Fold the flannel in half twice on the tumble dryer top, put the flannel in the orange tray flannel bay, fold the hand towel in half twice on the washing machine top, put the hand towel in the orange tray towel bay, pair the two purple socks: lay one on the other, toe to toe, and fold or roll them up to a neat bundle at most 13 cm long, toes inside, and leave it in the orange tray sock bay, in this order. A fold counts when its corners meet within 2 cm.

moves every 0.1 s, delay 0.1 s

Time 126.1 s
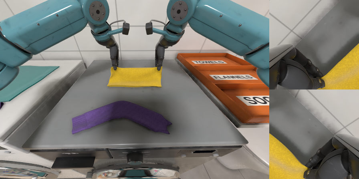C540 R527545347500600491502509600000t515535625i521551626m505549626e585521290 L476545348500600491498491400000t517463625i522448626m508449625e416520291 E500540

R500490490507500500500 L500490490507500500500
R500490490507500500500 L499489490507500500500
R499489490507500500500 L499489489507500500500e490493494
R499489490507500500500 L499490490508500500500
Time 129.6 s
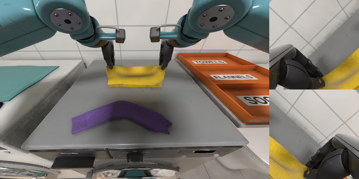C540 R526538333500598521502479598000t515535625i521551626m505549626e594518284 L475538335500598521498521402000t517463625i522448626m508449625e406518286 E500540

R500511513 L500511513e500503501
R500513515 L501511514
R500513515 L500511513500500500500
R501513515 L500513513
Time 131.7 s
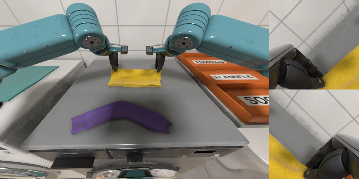C540 R527549348500598521502479598000t515535625i521551626m505549626e593524287 L475549349501598521497521402000t517463625i522448626m508449625e408524288 E500540

R500500502 L500500502
R500500504t503525490i499486494m500495496 L500500504499500500500t501475489i498515493m497505497
R499501506499500500500t500500499i500511501m499516501 L500500506498500500500t499501498i499491501m497488501
R499501508498500500500t499480500i500525500m499529499 L500500508498500500500t498521500i500475500m498478501
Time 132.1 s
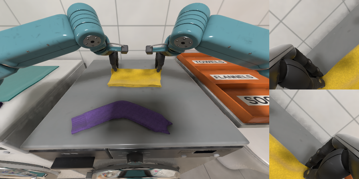C540 R527549349500598520502480598001t516536624i522553626m505552626e592524287 L475549351500598519497519402000t517462625i523446626m505447625e409524289 E500540

R499501509497500500500t499475500i500528499m500525499 L500500509498500500500t498526500i500473499m498472501
R499501509i499521498m500514498 L500501509498499500500t499525500i499478498m499480500
R500500509498500500500t500490500i499510499m500508499 L500501509497499500500t499511499i499490498
R500500509498500500500t500498500i499503500 L500501509i499497499
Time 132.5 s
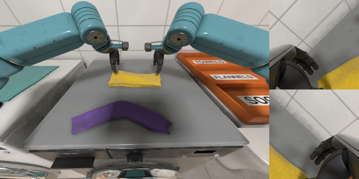C540 R527549353501599516502484599050t515512624i521580625m504577625e589524289 L475549354500599515498515401052t515487624i522420625m504420626e411524290 E500540

R500500507498500500500 L500500507498500500500t500499500
R499500505 L499500505i500501501
hold
hold
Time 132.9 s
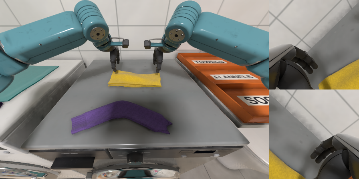C540 R526549355501599515502485599052t515513625i521581625m504580625e588524289 L475549357500599513498513401052t515487624i521420626m504420625e413524290 E500540

hold
R500494499498500500500 L500494499499500500500
R500487497496500500500 L499487497497500500500e502489498
R499478492495500500500 L499478492495501500500
R498473488494499500500e493481497 L498473487494501500500
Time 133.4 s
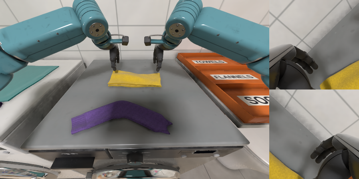C540 R526546354501599511502489599052t515513625i521580625m504580625e586521289 L475545355500599511498511401052t515486624i521420626m504420625e414520290 E500540

R498472483494498500500 L497472482495501500500
R499474478495498500500 L496475478496501500500
R500480475496498500500 L495480476496502500500
R501483473497498500500 L495482475497502500500
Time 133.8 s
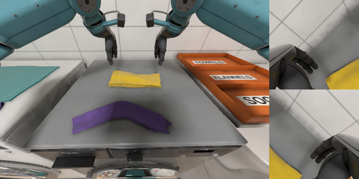C540 R526535346500600503500497600052t515513625i521580625m504580625e586515288 L474535348500600504496504400052t515486624i521420626m504420625e412515288 E500540

R502487477498498500500 L496486477498501500500
R502492484498499500500 L498492483498500501500
R501497493 L499497492
L500499497499501500500
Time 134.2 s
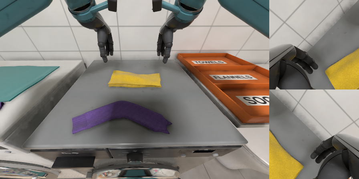C540 R526530338500600500497500600052t515513625i521580625m504580625e588514286 L472530339500600501495501400052t515486624i521420626m504420625e410513286 E500540

L500500500
hold
hold
hold
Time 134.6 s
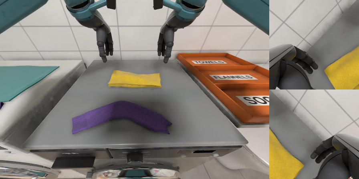C540 R526530337500600500497500600052t515513625i521580625m504580625e588514286 L472530339500600500494500400052t515486624i521420626m504420625e410513286 E500540

R500501504498500500500t500507500i500494500m500495500 L498499499
R500504509497500500500t500512500i500489500m500489500 L496498499
R499507514495500500500t500513500i500488500m500488500 L494497498
R499510517493500500500t500503500i500498500m500499500 L492497497
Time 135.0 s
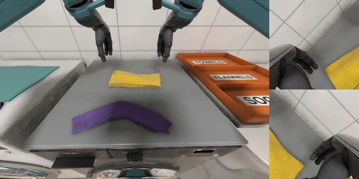C540 R526532341500600496497504600034t515522625i521571625m504571625e585514287 L471530338500600500494500400052t515486624i521420626m504420625e409513285 E500540

R499514520492501500500t501514497i500491498m500496499 L490496496500499500500
R499518521491501500500t500503500i500497500m500497500 L488495496
R499520519491501500500t501509498i500493499m500495499 L488495496
R500521516491501500500t500497501i500501501m500500501 L488495495
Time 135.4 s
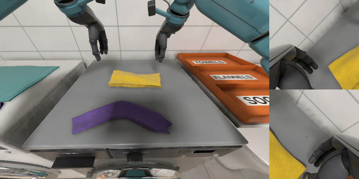C540 R526539348500598482498518598022t515530624i521566625m504568625e578517291 L466528337500600500495500400052t515486624i521420626m504420625e406513284 E500540

R500521513491501499500m500499500 L488495495
R500523511491501499500 L487496495
R498525510492500500500m500499500 L487496495
R498526508493500500500e489508504 L487496495
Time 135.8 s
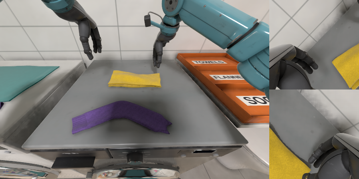C540 R526548353500595469499531595024t515528624i521567625m504567625e571520293 L461526334500600500495500400052t515486624i521420626m504420625e402513281 E500540

R499524505495500500500 L488496495e492497494
R500520504497500500500 L490496496
R501515502498500500500 L493496497
R501513501498500500500 L495499499
